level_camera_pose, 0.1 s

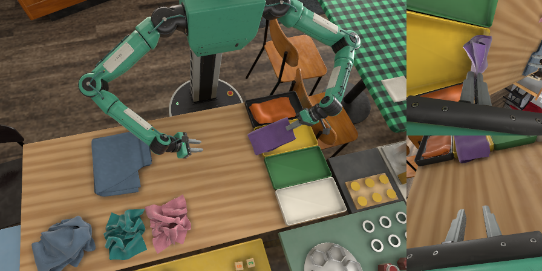R 21 1205 485, 80 57 19, 23 0 -97, 30. L 447 1165 568, -63 76 -15, -74 -65 -18, 3. Base. Camera 1293, 3 91 41, 100 -3 0
R505801371580557519523500403030 L612791392437576485426435482003 B500500500

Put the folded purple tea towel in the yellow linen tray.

L615795393436575484427434482004
